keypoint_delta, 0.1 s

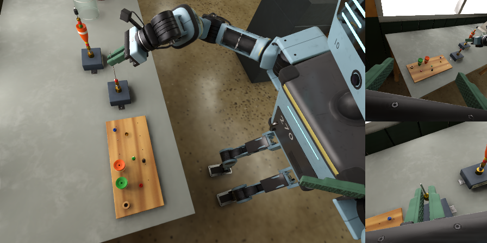R -158 480 466, -80 59 -11, -14 0 99, 10. L 219 265 -5, -85 44 30, 34 1 94, 110. Base. Camera 680, 14 87 47, 99 -15 0

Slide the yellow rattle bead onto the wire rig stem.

R501540500499500510501500490
